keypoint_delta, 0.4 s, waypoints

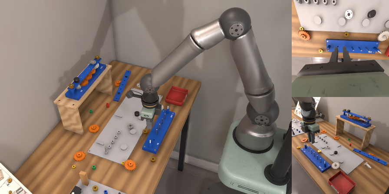R 3 931 847, 0 100 0, 27 0 96, 14. Camera 1025, -1 67 74, 100 2 0

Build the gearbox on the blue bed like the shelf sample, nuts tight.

R368493443500500500500500500
